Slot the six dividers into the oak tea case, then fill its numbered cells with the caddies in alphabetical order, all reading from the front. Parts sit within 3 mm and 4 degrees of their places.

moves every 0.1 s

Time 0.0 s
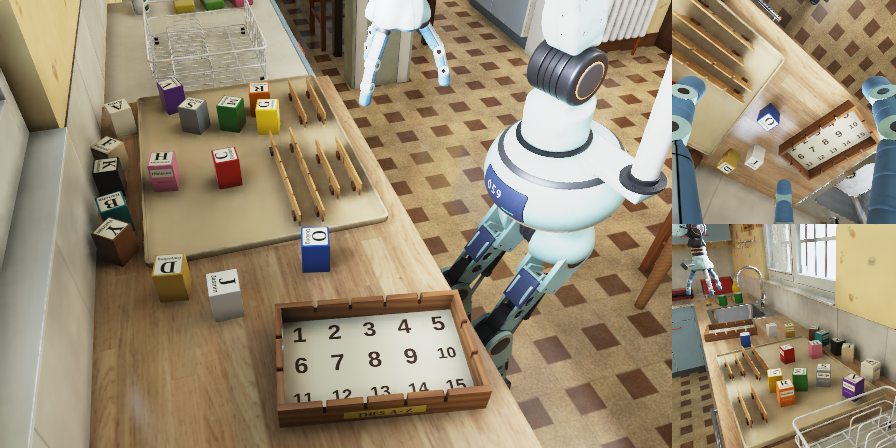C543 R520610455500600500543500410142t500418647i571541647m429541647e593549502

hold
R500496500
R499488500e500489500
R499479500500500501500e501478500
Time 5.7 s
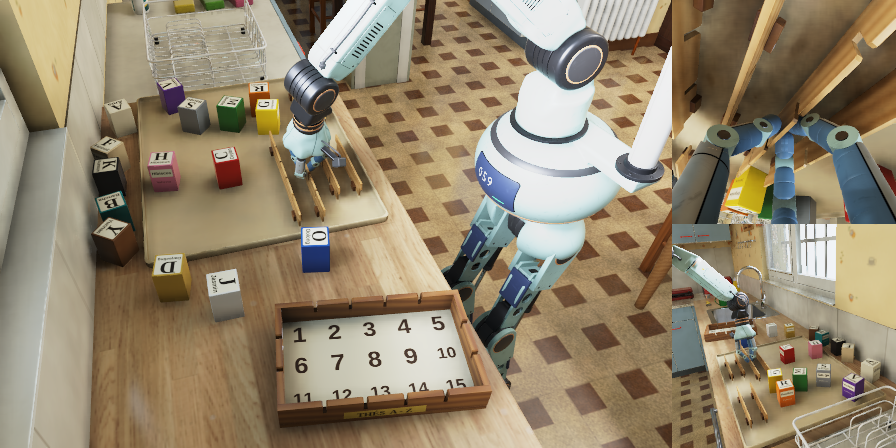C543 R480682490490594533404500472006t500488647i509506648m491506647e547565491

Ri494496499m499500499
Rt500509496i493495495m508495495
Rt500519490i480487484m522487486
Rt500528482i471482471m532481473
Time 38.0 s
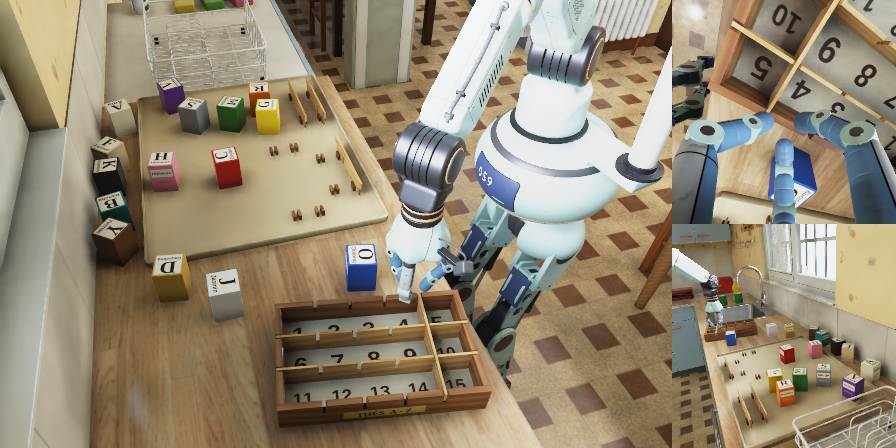C543 R528671397501600499401501488022t500481646i516510646m484510646e570565459

R487499563501497500500t500508497i489493495m511493495
R487499563501497500500t500499502i503501502m497502502
R485498562501496500500t500505498i493495497m508496497
R483498560501496500500t500496502i506503503m494503503
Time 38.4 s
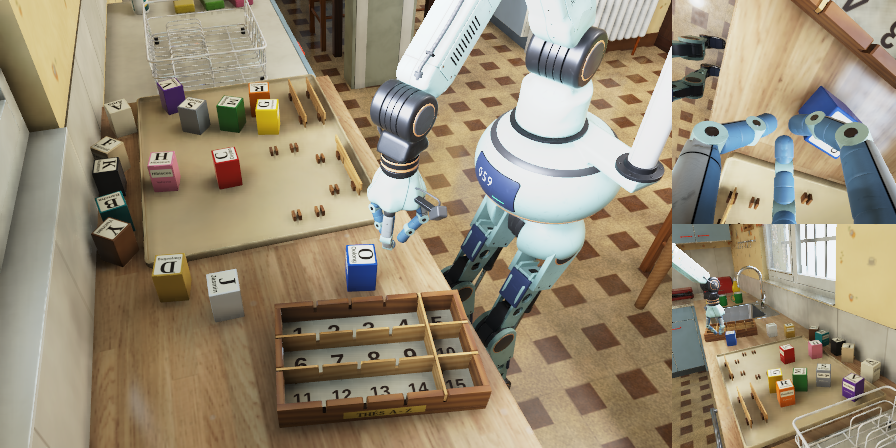C543 R521670427501600499402501482010t500485645i511506644m490506644e570555474

R483499560501497500500
R484500560501497500500
R484499560501497501500m497502501
R484498560501497501500
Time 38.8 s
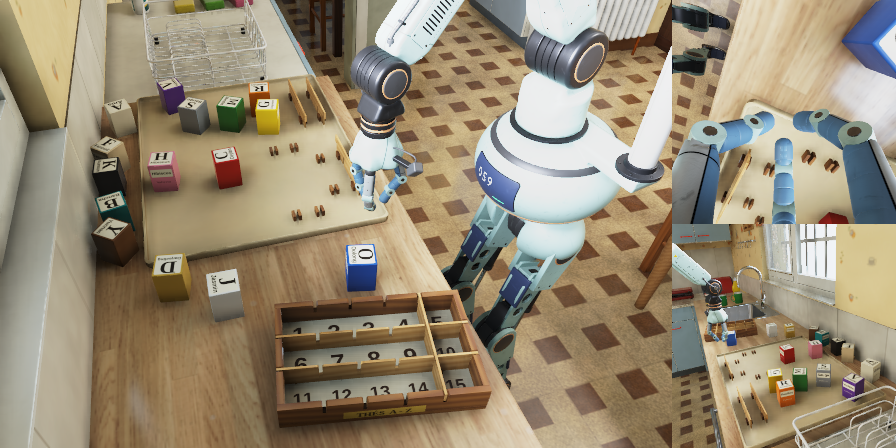C543 R514670453500600499402500478021t500481646i516509646m484509646e569550487

R485499560501497500500
R486501559501497500500
R486501559501497500500
R486501560501497500500
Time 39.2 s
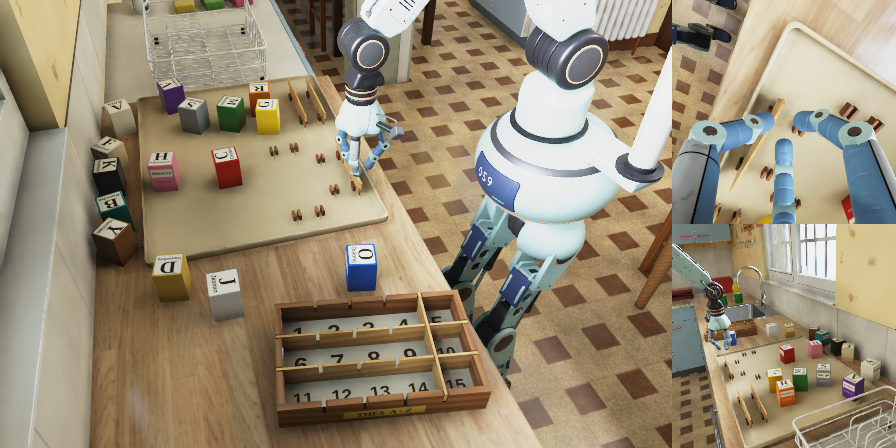C543 R508670479500600499404500474022t500481646i516509646m483509647e568547498

R488503554
R489507546
R492512531
R495514517
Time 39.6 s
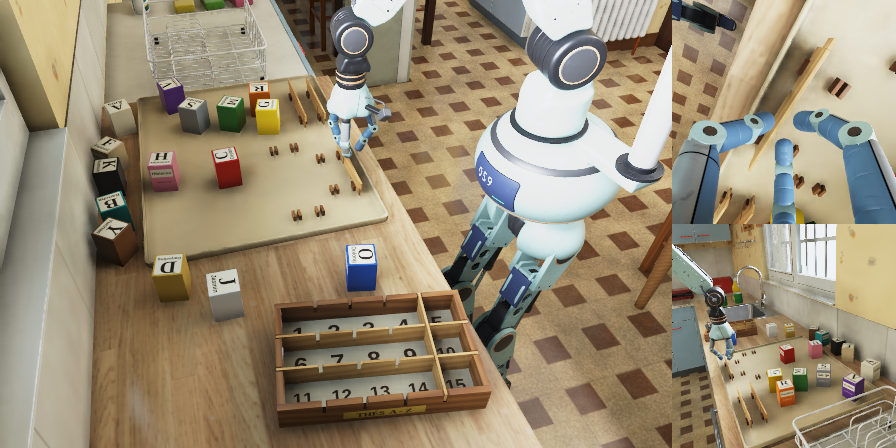C543 R504674497501600499404500473022t500481646i516509646m483510647e564548505

R498509506
hold
R500500500501500501500
hold
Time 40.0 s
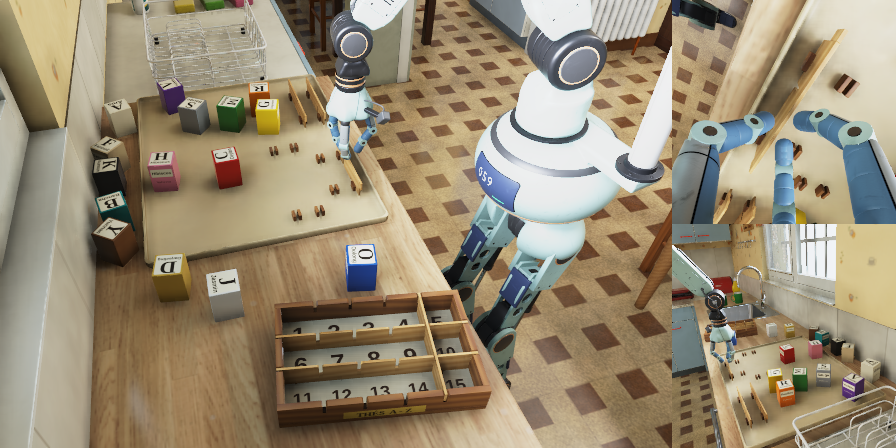C543 R504675497500600500404500473022t500481646i516509646m483510647e563549505

hold
R498508499
R497516499
R498516500
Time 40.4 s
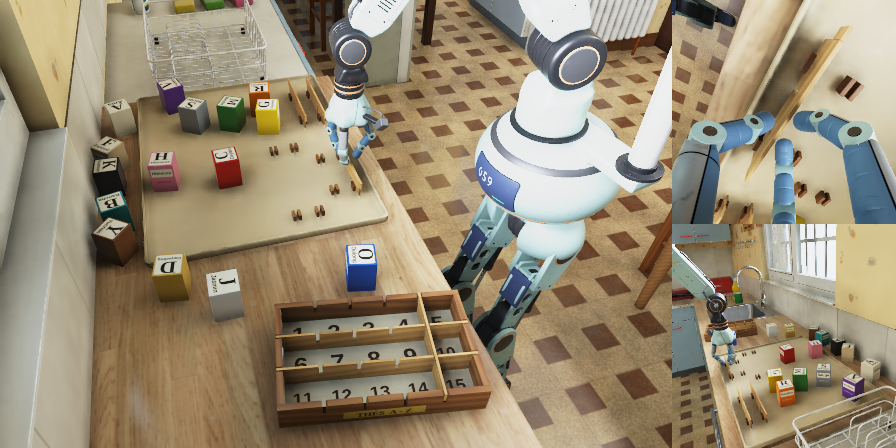C543 R503680497500600500404500473022t500481646i516509646m483510647e560551505

R499510500
R501505500
hold
R500500500
hold
Rt500505500i496498500m504498500
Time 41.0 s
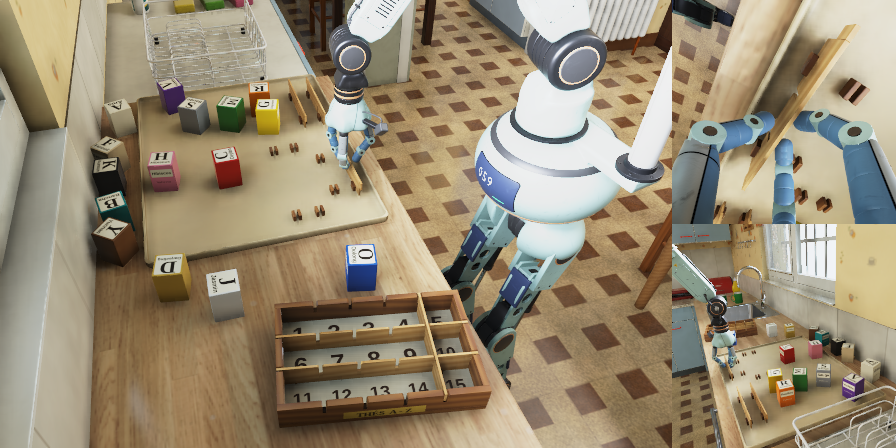C543 R503682497500600500404500473022t500481646i516509646m483510647e559552504

hold
Rt500505500i496498500m504498500
Rt500505500i496498500m504497500
Rt500505500i496498500m504497500
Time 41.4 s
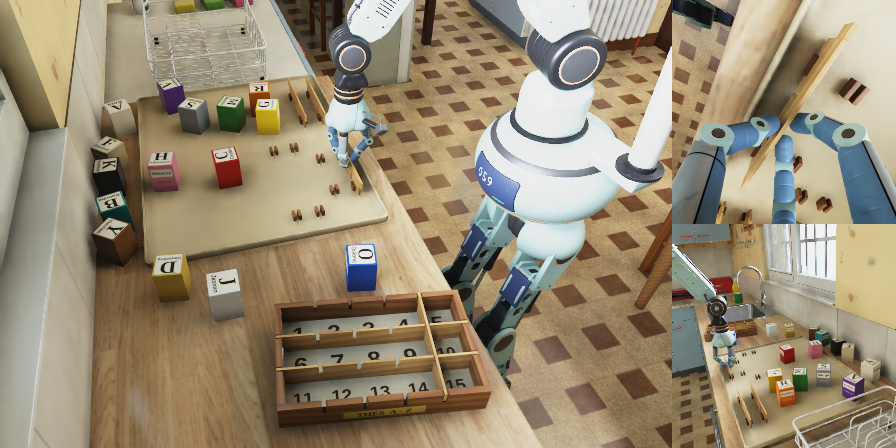C543 R503682497500600500404500473012t500487647i512507647m488507647e559552504

Rt500505500i496498500m505497500
Rt500499500i500499500m505497500
Rm506496499
Rt500499499m506496499
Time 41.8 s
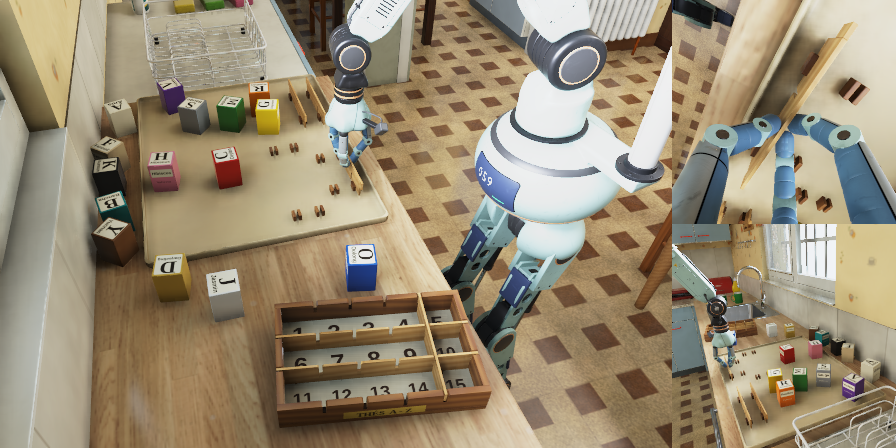C543 R503681497500600500404500473007t500488647i510506647m491506648e559552504

Rt500514494i486492492m513491491
Rt500525486i473485480m524485479
R500499500t500531480i467481470m530481468
R500496500
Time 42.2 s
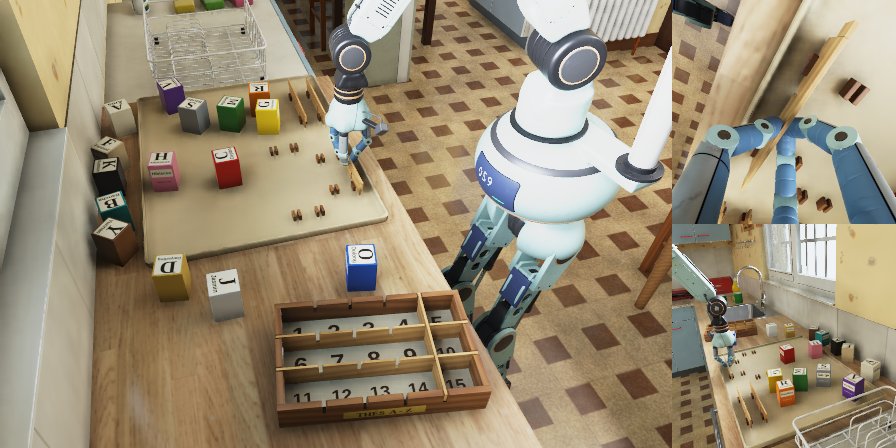C543 R503681497500600500404500473000t500491646i506505645m496505646e559552504

R499491499
R499485499
R500480497
R502470487m529480470
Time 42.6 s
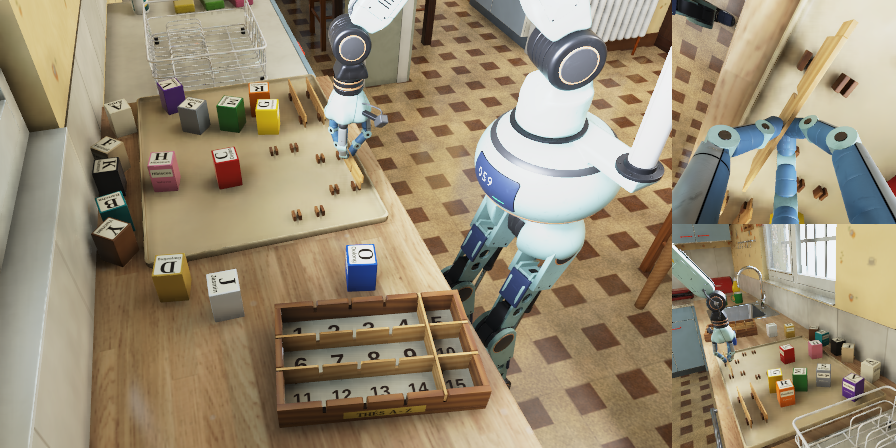C543 R503675497500600500404500473000t500491646i506505645m497505645e562549505

R504462474
R507464461500501499500
R509471451499501498500
R508481443499502498500
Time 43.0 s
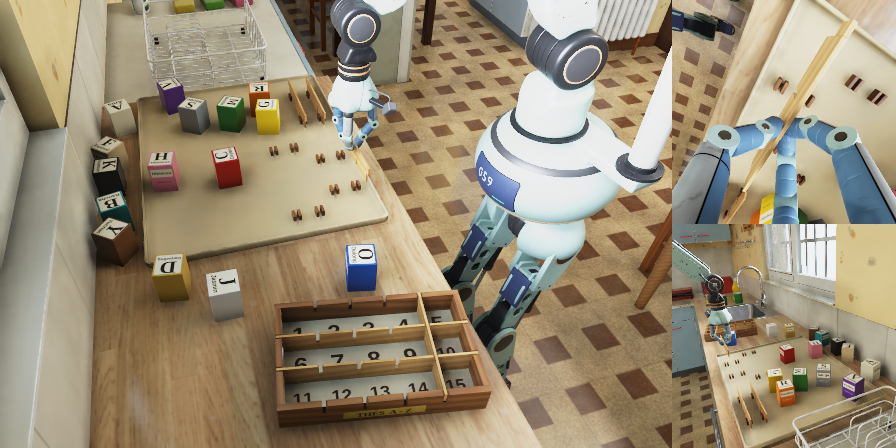C543 R506661481500600500404500474000t500491646i506505645m497505645e571545501

R507489440499503498500
R507496438499503498500
R508499437498503498500
R508501437498503498500
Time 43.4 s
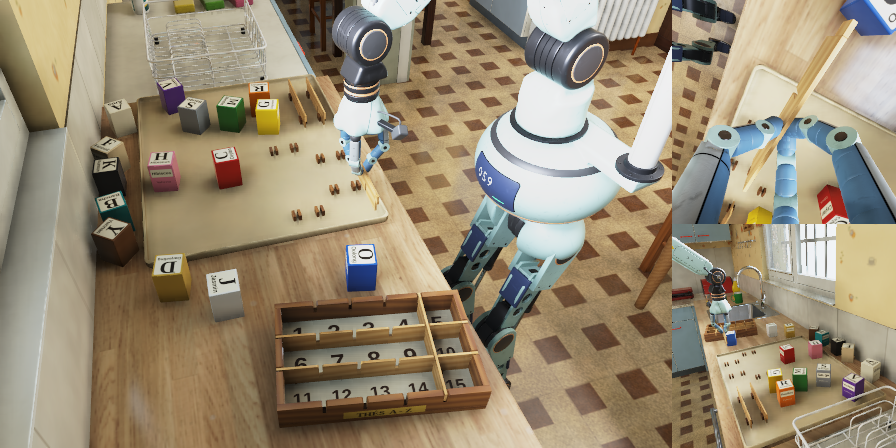C543 R509658455503600499403503478000t500491646i506505645m497505645e571547491

R507502437498503498500
R506502438498503498500
R506501439498503498500
R506499436498504498500
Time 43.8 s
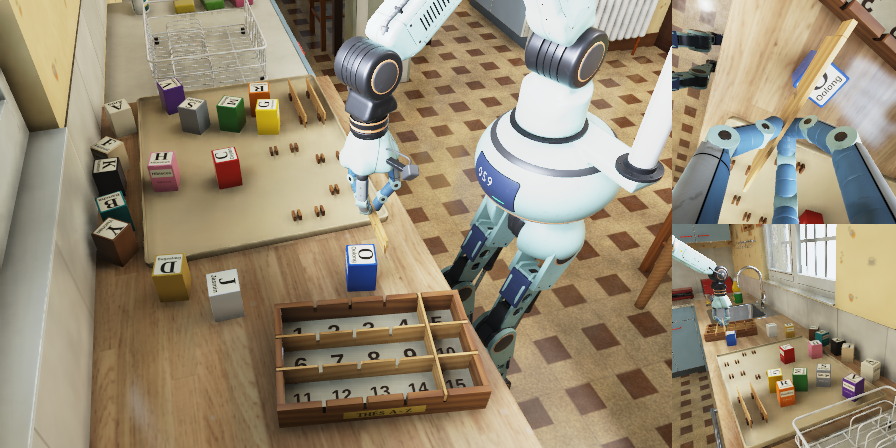C543 R512658428506600498402505482000t500491646i506505645m497505645e567554478

R507499436498503498500
R507500436498503498500
R506502438498503499500
R506503439498503499500
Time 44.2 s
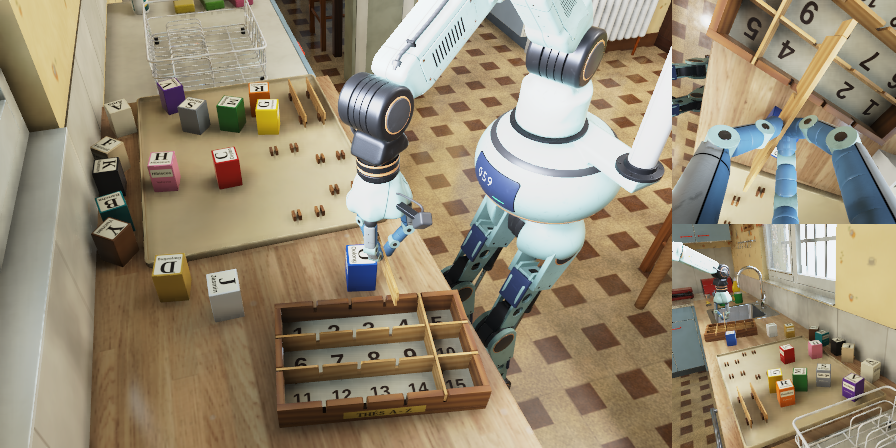C543 R515657404508600496401507486000t500491646i506505645m497505645e565565464

R507504440498503499500
R506512448
R505520461
R503522479
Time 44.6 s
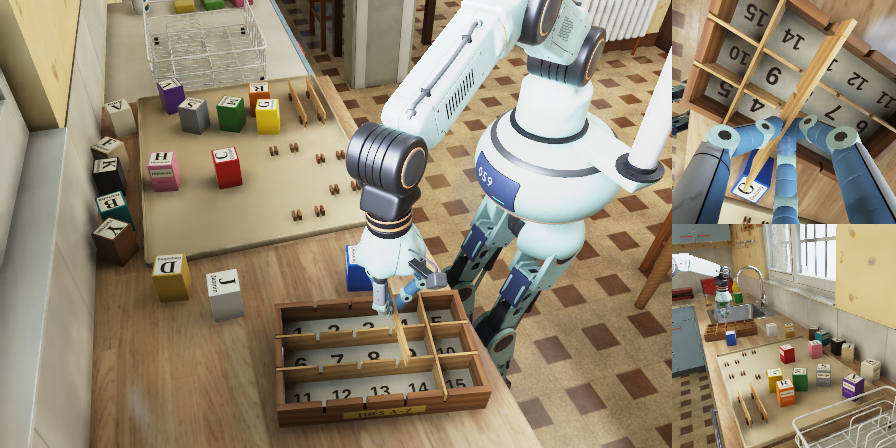C543 R518661380509599495401508490000t500491646i506505645m497505645e563581450

R501518493
R500509499
R500503500499500500500
hold
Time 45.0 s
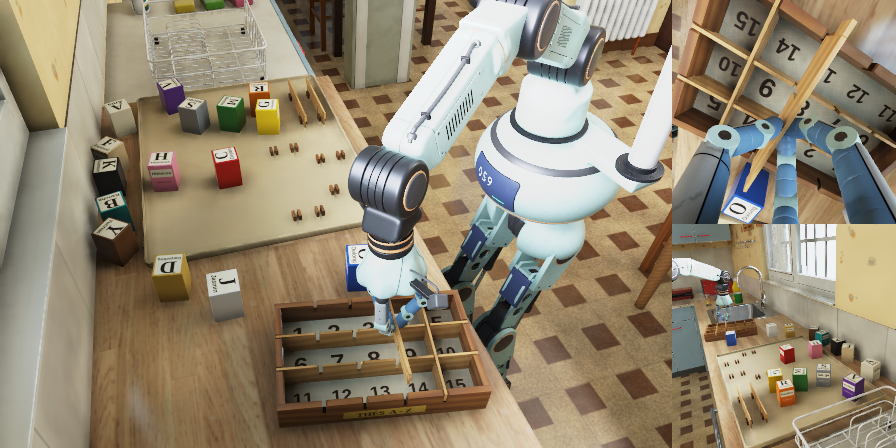C543 R518667376509599494401508489000t500491646i506505645m497505645e562584448

hold
hold
R502501501498502503500
R503503501497504506500
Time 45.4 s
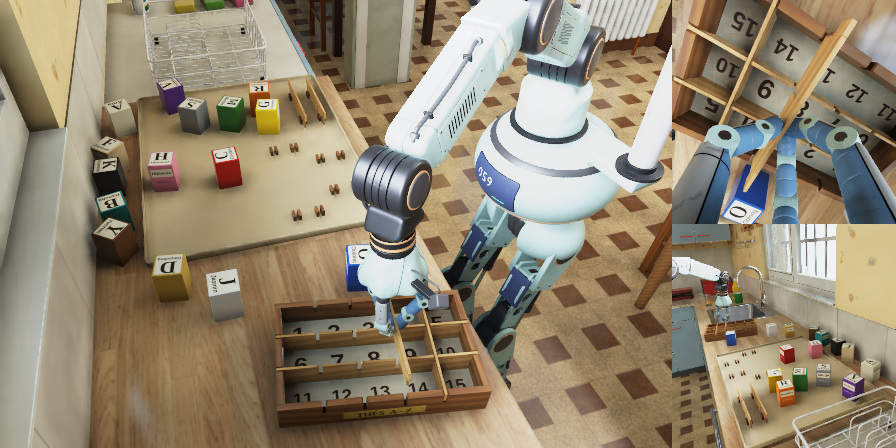C543 R519668376506599492400505491000t500491646i506505645m497505645e563582449

R503503500498503505500
R502505500499501502500
R500506500
R499506500499500500500
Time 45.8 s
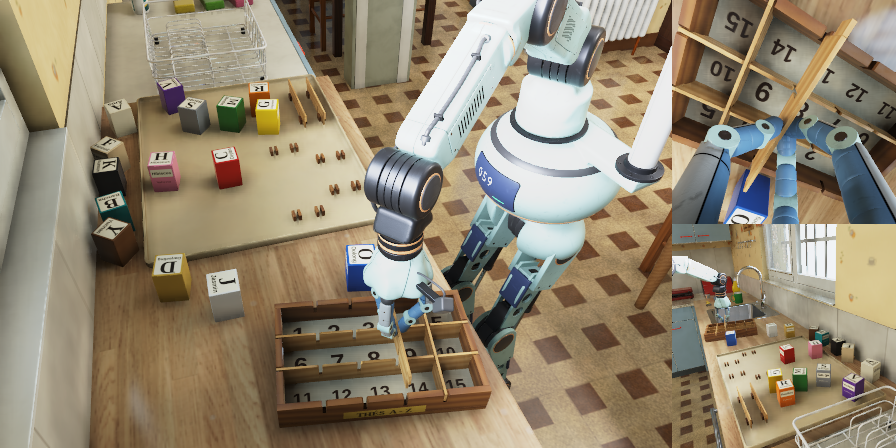C543 R519670376503599490400502493000t500491646i506505645m497505645e565579450

R500506501
R501506501
R501506500
R500506500
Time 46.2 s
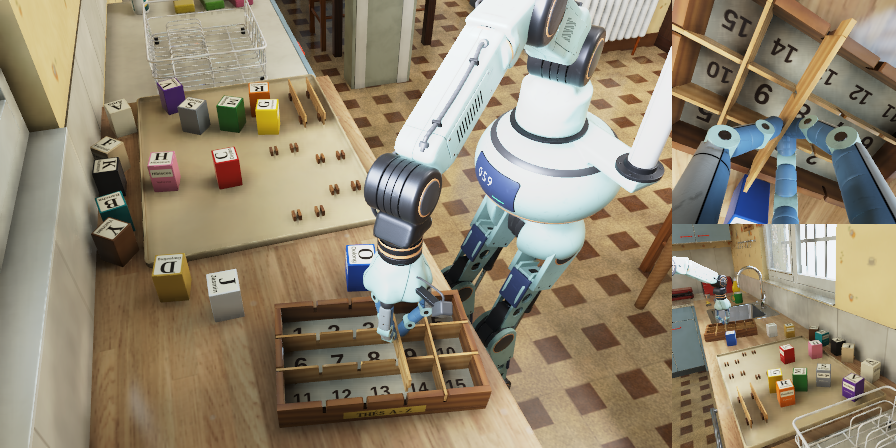C543 R519672377503599490400502493000t500491646i506505645m497505645e565580450

R500506500
R500505501
R500503502502500500500
R500502500504500500500
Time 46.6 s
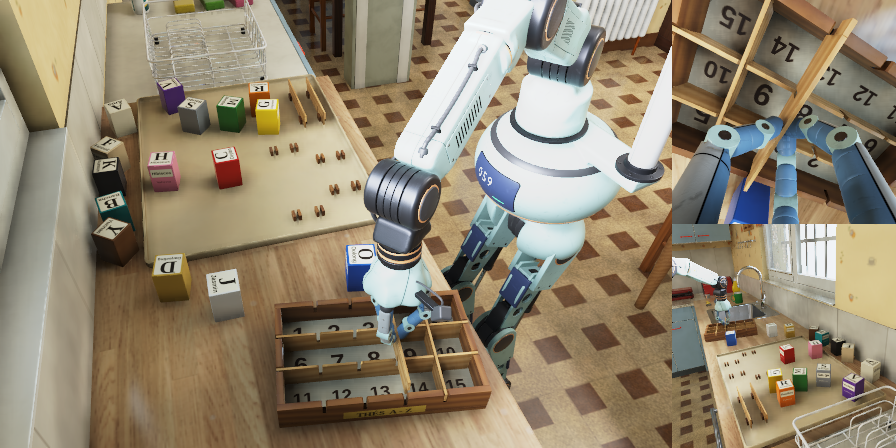C543 R519674377503600491400502493000t500491646i506505645m497505645e564581449

R500503499506500501500
R500504498506500501500
R500503499
R500503499502500500500
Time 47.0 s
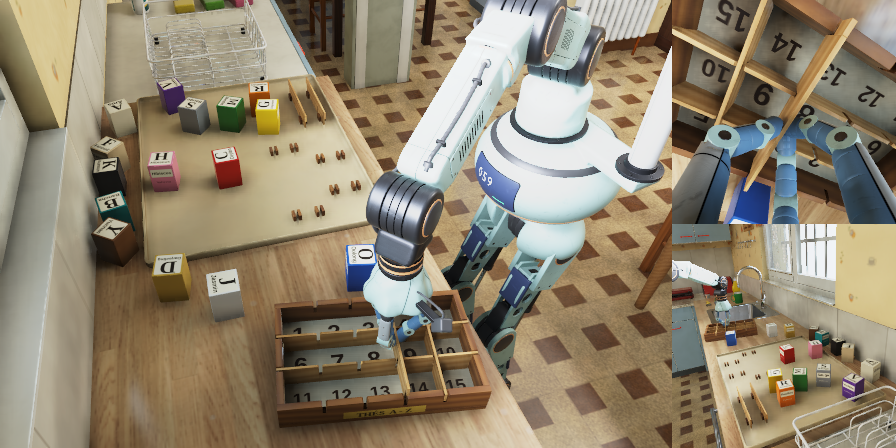C543 R519676376502600498400502493000t500491646i506505645m497505645e564585446

R500502498
R500504498
R500505500
R500506501
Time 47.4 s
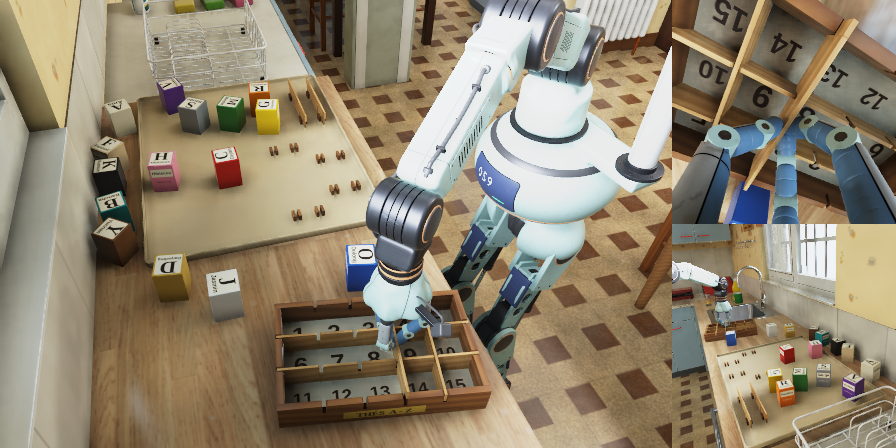C543 R519677376502600499400502493000t500491646i506505645m497505645e564587445

R500506501
R500507500
R500507500
hold
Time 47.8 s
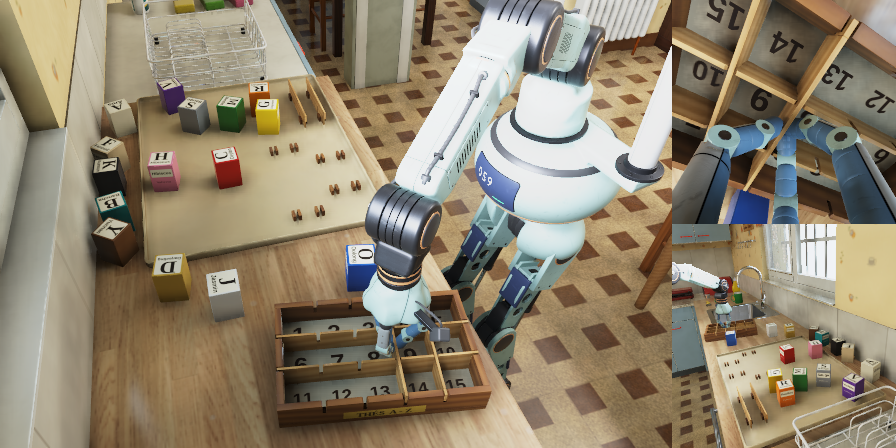C543 R519680376502600499400502493000t500491646i506505645m497505645e564588445

hold
hold
Rt500518490i480488485m519487484
R500498500t500503499i496498498m504497498
R500497500t500498500i501501500m499501500
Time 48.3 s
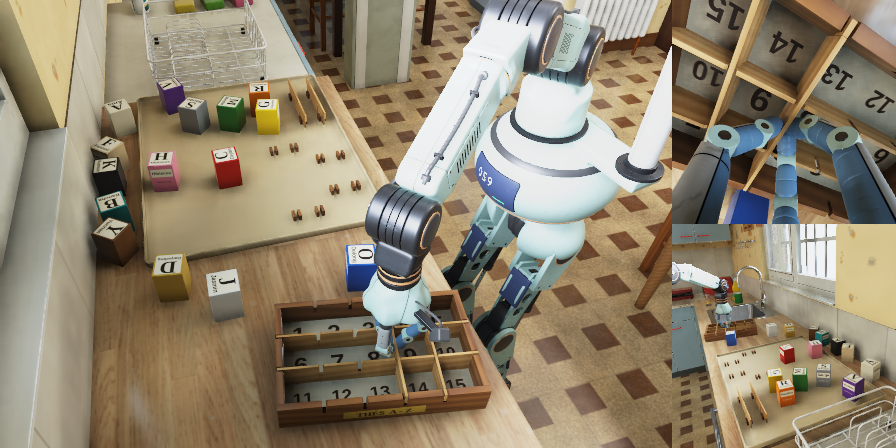C543 R519680376502600499400502493002t500490647i507506646m496506646e564588445

R500496500t500500499
R500494499t500498499i501500499m498500499
R500492499t500497499i503501499m497501499
R499488500t500488500i509504501m488505500
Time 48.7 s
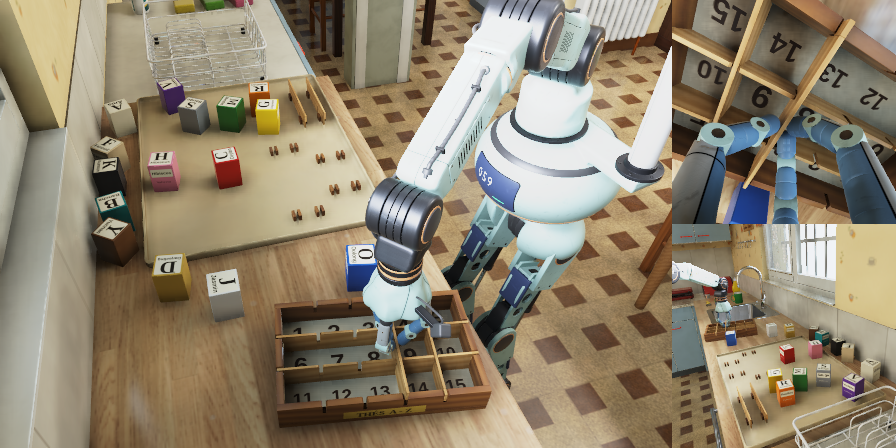C543 R519677376502600499400502493006t500487646i509506645m493507646e564587445

R498485502i509504501m488505501
R498483505t500494500
R499484511t500499500i504502501m495501501
R498485528500499500500m498500500
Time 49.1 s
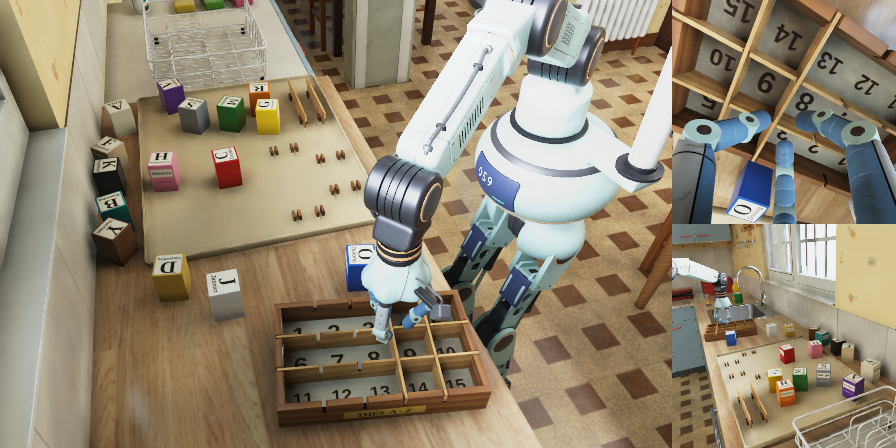C543 R519670380502600498400502493027t500478646i518511646m482511647e564583448

R497486544501498500500t500503500i499499500m501498500
R496491554501496500500t500507497i491495496m509494496
R497498558500495500500t500503500i498499500m502499500
R498501560500495500500t500508497i489494495m511494495
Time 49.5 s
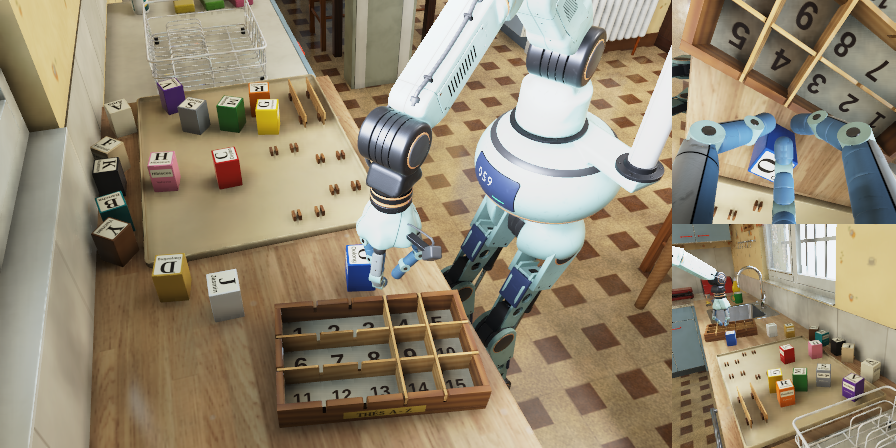C543 R517667403501600498401501487017t500482645i514508645m486508645e566566461

R498501562501495500500t500497501i503501501m498501501
R499500562501495500500t500498502i504502502m497502502
R499500562501495500500t500496502
R499500561501495500500
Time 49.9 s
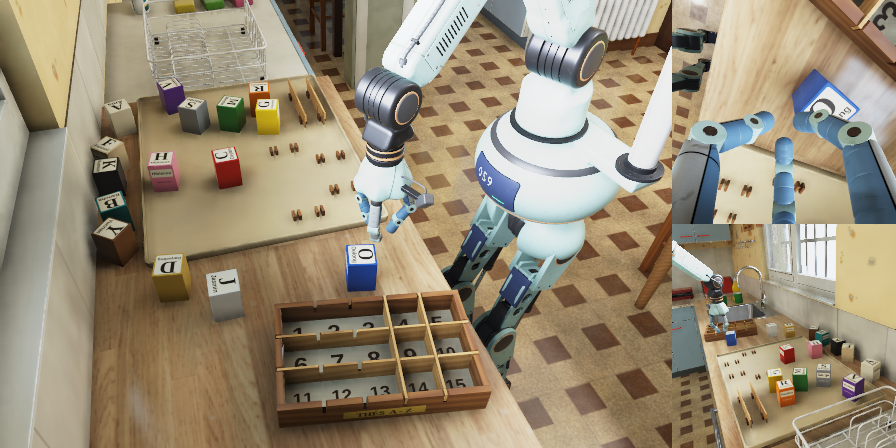C543 R517667430501600498402501480021t500481647i516509646m485509647e568555476

R498500561501495500500
R498502555501496500500
R498504545
R498507530501499500500
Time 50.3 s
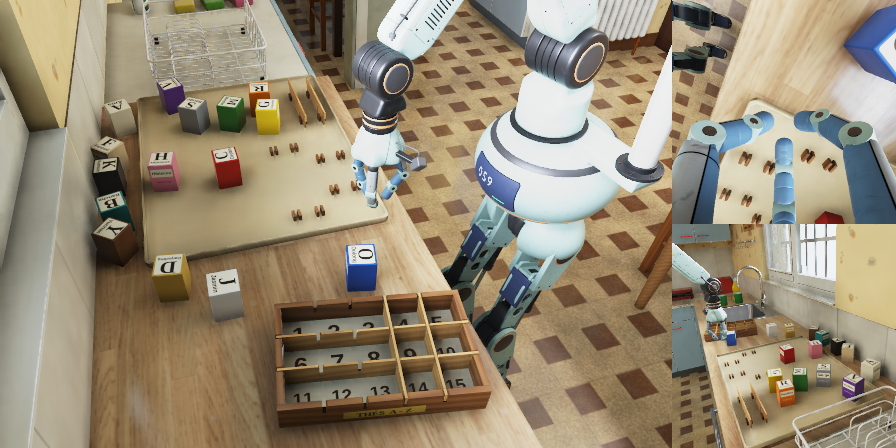C543 R516669452501600498403500475022t500481646i516509647m484509647e570549488

R498508516
R499505507
R500502502501500500500
hold
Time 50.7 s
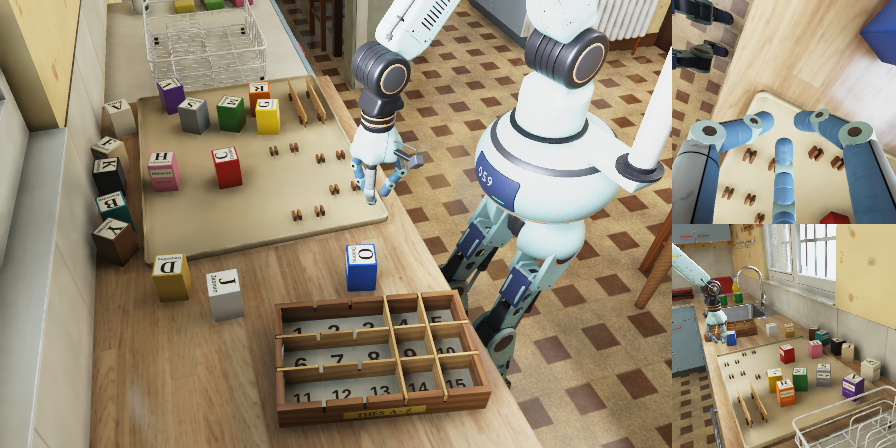C543 R516671455501600499403501474022t500481646i516509647m484509647e569549489

hold
hold
B505496497
B514489491
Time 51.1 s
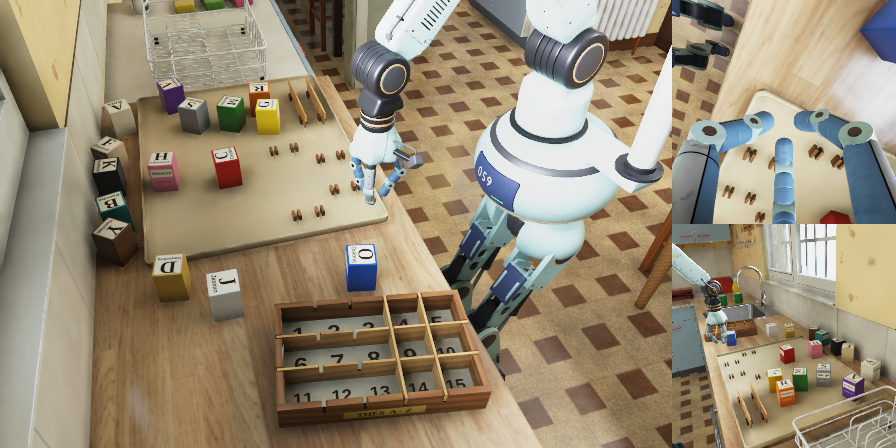C543 R514670456500600500403500475022t500481646i517509647m484509647e569549489

B524481484
B533474479
B538469475
B541467472
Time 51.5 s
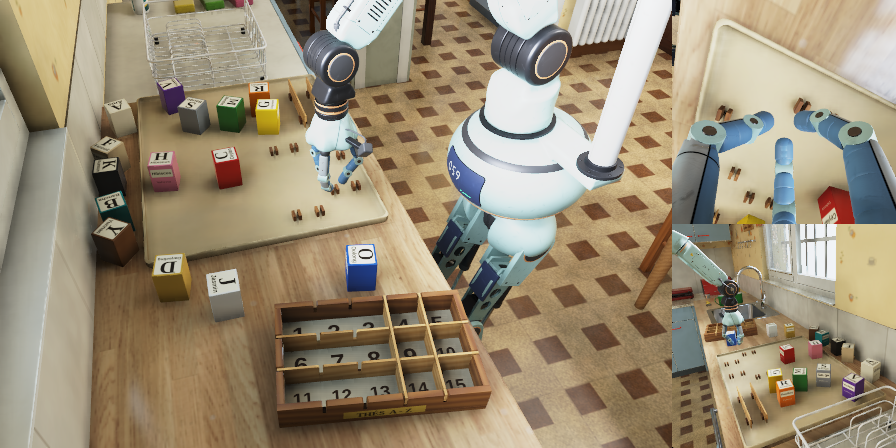C543 R492671467501600499402501481022t500481646i517509647m484509647e551549495

B542466472
B540468474
B534472477
B527478482
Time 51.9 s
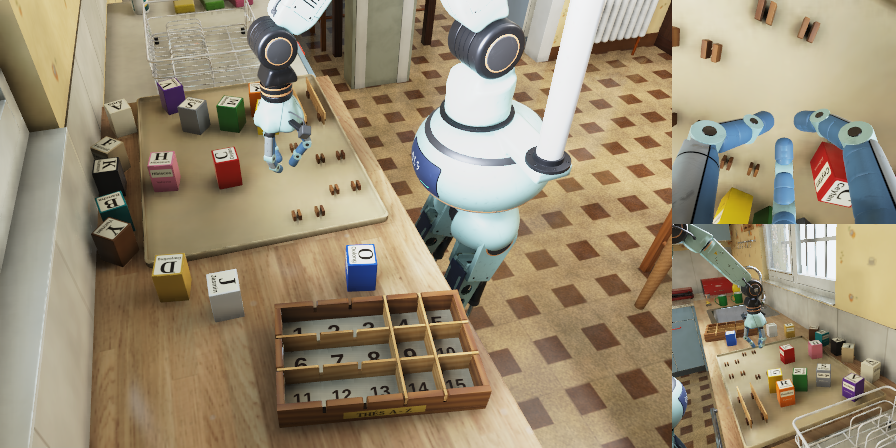C543 R468671481501600499401501489022t500481646i517509647m484509647e529549506

B518486488
B508494494
hold
hold
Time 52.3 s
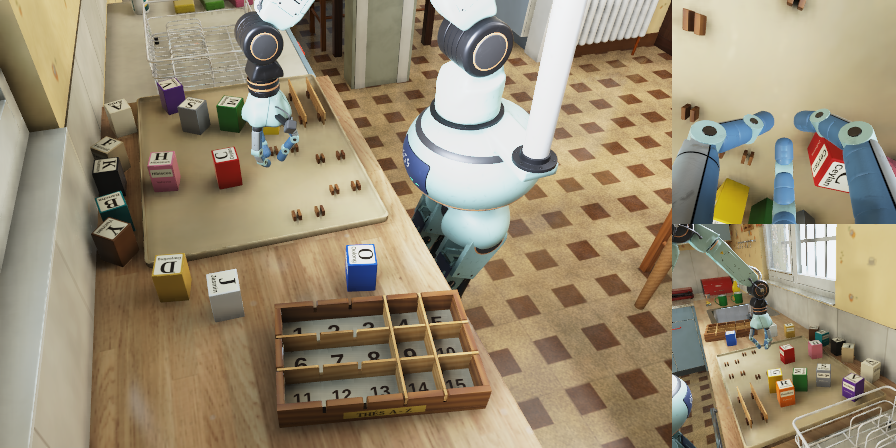C543 R464671484501600499400501491022t500481646i517509647m484509647e522549509

hold
hold
hold
R500500500
